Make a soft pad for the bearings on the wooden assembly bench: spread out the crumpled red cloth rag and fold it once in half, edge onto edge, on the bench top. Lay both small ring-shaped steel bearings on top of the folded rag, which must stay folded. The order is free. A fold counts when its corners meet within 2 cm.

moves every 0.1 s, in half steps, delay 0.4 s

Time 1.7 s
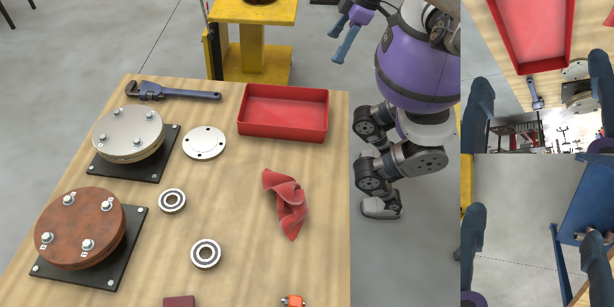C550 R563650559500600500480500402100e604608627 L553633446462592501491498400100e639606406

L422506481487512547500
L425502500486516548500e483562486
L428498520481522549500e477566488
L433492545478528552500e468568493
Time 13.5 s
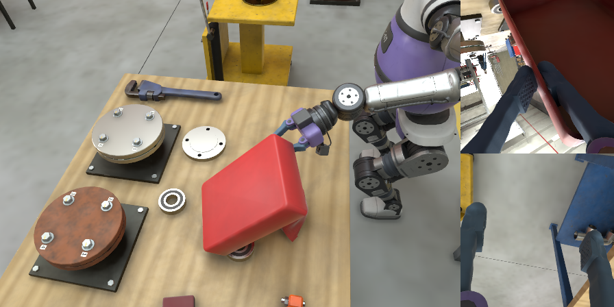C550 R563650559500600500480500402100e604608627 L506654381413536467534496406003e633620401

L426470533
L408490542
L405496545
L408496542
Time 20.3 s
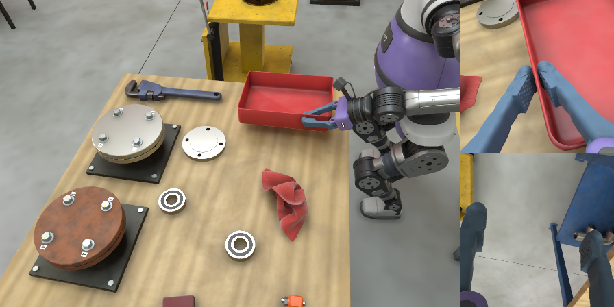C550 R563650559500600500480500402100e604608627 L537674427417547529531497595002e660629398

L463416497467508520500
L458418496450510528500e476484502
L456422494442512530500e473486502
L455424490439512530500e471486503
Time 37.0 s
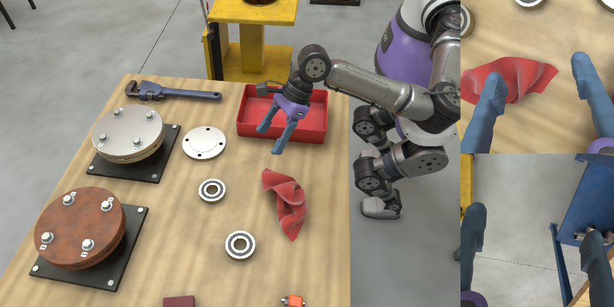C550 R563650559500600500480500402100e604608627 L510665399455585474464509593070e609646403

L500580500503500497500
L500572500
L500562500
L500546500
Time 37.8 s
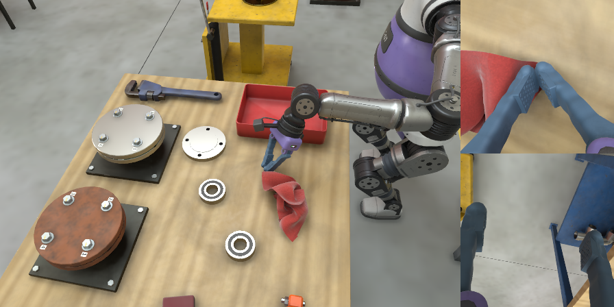C550 R563650559500600500480500402100e604608627 L510693399458588476464508593000e612650402

L470510548506502501500
L467510548
L463510546503502500500
L459510544506502501500e462502523
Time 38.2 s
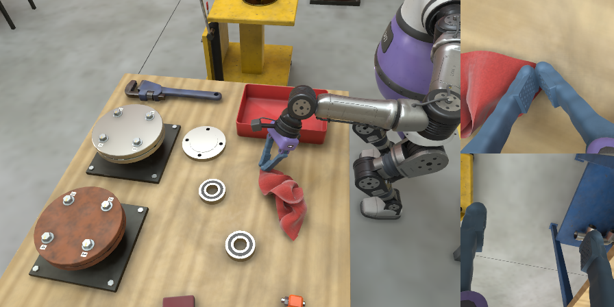C550 R563650559500600500480500402100e604608627 L508695403457587477464507593000e611651403

L459506542506502501500
L464490535
L471468524501500502511
L475436505499500506500
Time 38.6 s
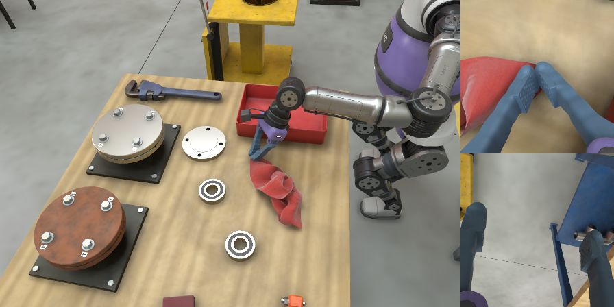C550 R563650559500600500480500402100e604608627 L499695414456588481465503594000e602653408

L479414481495500509534
L475416454492498515500
L469432432490496519533
L462454417488494523500
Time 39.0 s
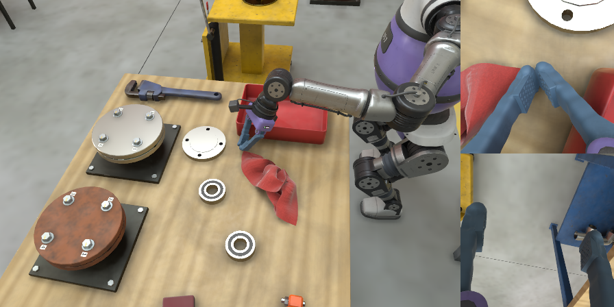C550 R562650559500600500480500402100e604608627 L493691419455588482466501594002e596652412

L456474412489490525538
L454492413490488526500
L455504420492488525519
L465506438495490519500
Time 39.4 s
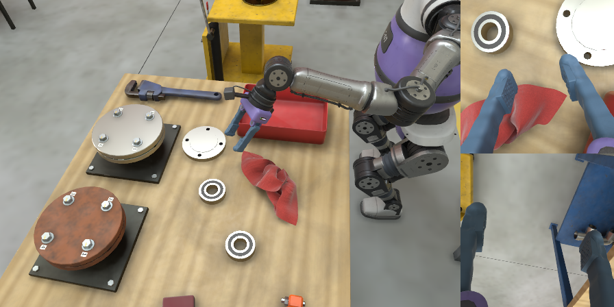C550 R563650559500600500480500402100e604608627 L487674408445580476464503593059e595648413

L477506459496492514500
L489504481
hold
hold
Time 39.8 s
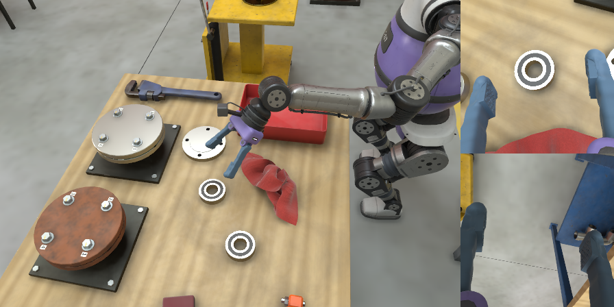C550 R563650559500600500480500402100e604608627 L477672389435568467455501589096e592649415

hold
L496516498
L491536495
L486556493
L485566492
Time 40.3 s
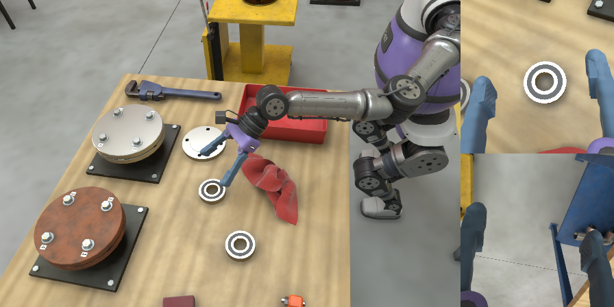C550 R563650559500600500480500402100e604608627 L475673386433565464453500588096e591650416

L486560493
L491548495
L495538497
L496530498
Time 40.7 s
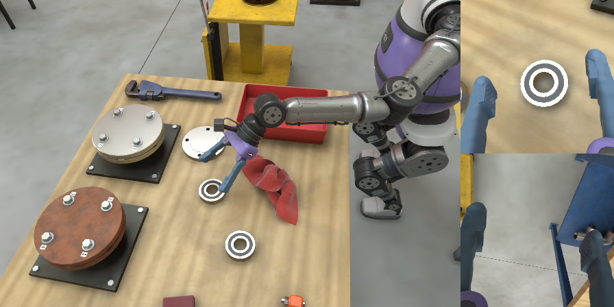C550 R563650559500600500480500402100e604608627 L474680385433565464453501588096e589652418

L497518500
hold
L502498499501498502500
L500498500501498502460
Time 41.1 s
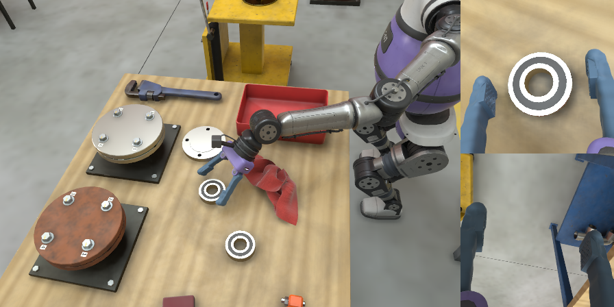C550 R563650559500600500480500402100e604608627 L471691383433565464453500588096e587656421

L500500500500500500460
L500500500500500500460
L502500499500500500462
L500500500
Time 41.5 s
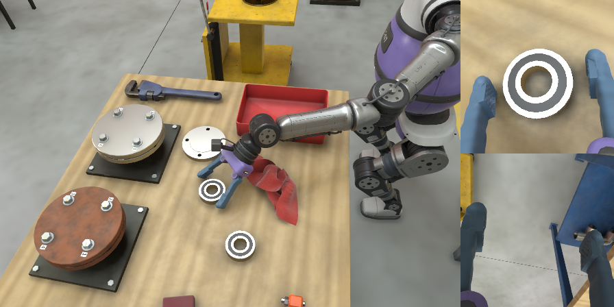C550 R563650559500600500480500402100e604608627 L471693383433564464453500588096e586657421

hold
hold
hold
hold
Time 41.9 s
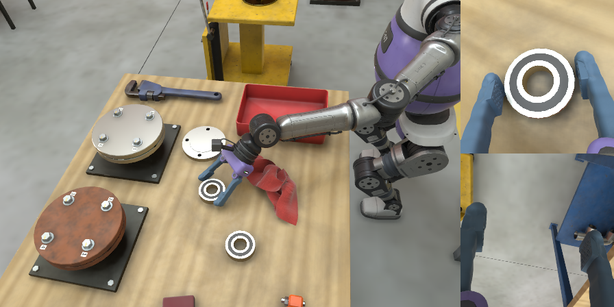C550 R563650559500600500480500402100e604608627 L471693383432564464453500588077e586657421

hold
L505480503
L510458510
L522434521498504501500
L537426532500508500500
L555444548500514500500e569476443
L571468563500520500500
L581490570502524499500
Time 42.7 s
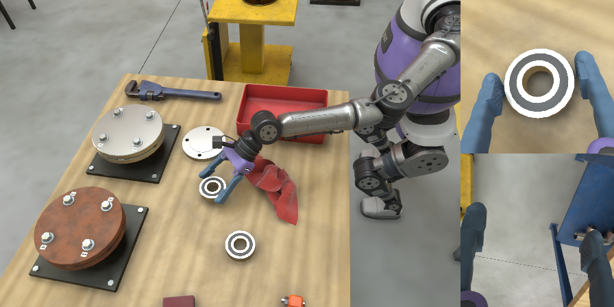C550 R562650559500600500480500402100e604608627 L472690384433564464452500588077e588656419

L580502571502526499500
L563526557502520499500
L543546540502512499500
L525556524500506500500
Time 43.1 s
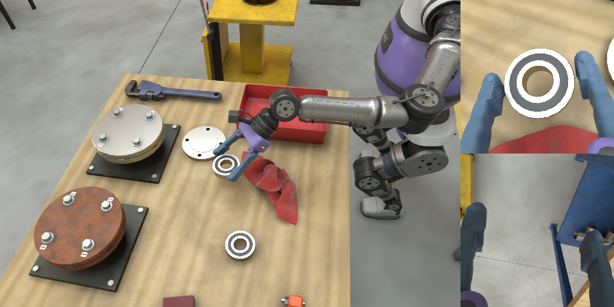C550 R562650559500600500480500402100e604608627 L484678394429564470461501592077e602651407

L513554513
L507542505
L504528502502500499513
L501512502
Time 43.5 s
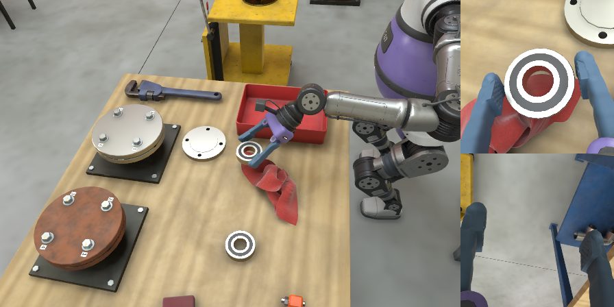C550 R563650559500600500480500402100e604608627 L498683406426564480475500597077e617650400

hold
hold
L500498500
L503482500
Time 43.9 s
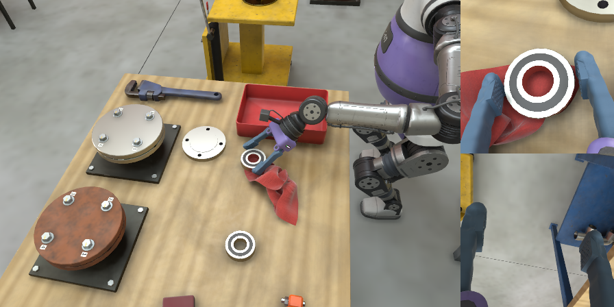C550 R563650559500600500480500402100e604608627 L499693408426564481476500597077e618651400

L506460501
L511438494499498496500
L517424483501496489486
L525424461504490476500
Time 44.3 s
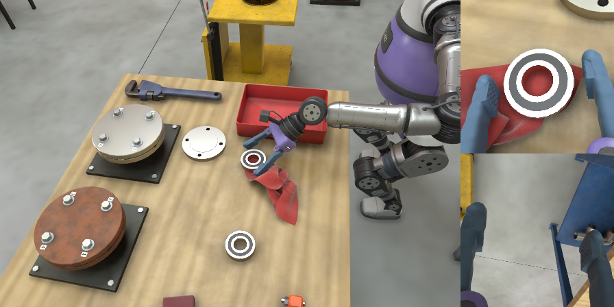C550 R563650559500600500480500402100e604608627 L499693408426564481476500597090e618651400

L533430439505484465475
L536438434505482459500
L533446436505482459492
L526458450504486468500
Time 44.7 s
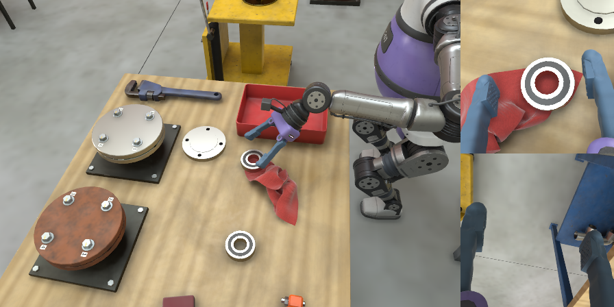C550 R563650559500600500480500402100e604608627 L502680406429567480474501597090e619649399

L517472468502490477500
L510486484501494489500
hold
hold
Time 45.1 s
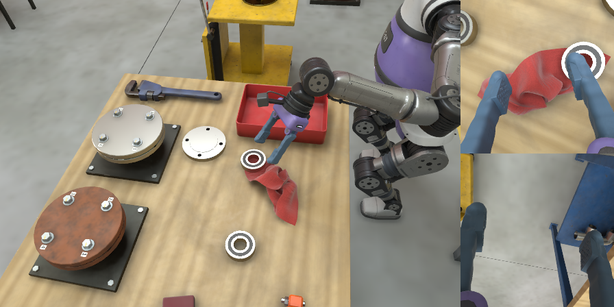C550 R563650559500600500480500402100e604608627 L509666392453585476463506593061e610647403

hold
L504508492506486495493e492492506
L510518484512472490482
L515524480518460485500
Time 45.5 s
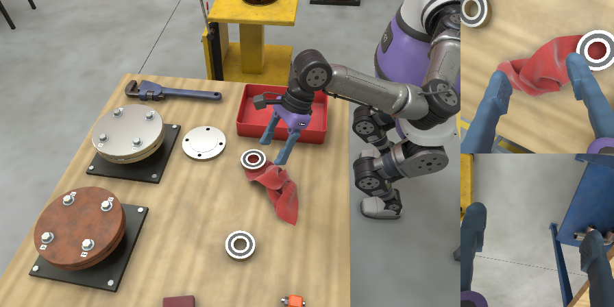C550 R563650559500600500480500402100e604608627 L512662388463590476460508591061e605645406

L519532476524450482488
L519544476524450482500
L518556478520456483500
L511564485512472490500
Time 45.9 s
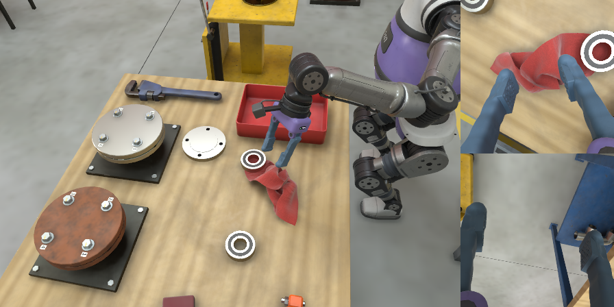C550 R563650559500600500480500402100e604608627 L513665386471593477448504585043e603644407

L503566495
L502554499500498500500
L500536500500500500467
L500518500
